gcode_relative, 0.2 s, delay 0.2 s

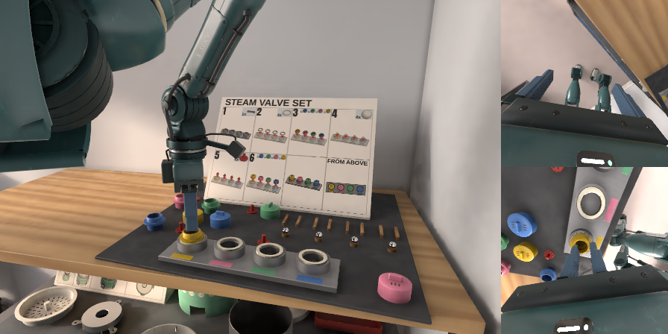R 310 -357 894, 0 0 -100, -99 11 0, 21. L 397 124 1057, 0 0 -100, 0 -100 0, 110. Base. Camera -245 -308 1141, 93 -27 -26, -28 -96 -1

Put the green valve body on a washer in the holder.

T1 G91 G1 X39.6 Y-14.7 Z-0.9 A0.0 B-0.1 C-0.6 S33.4
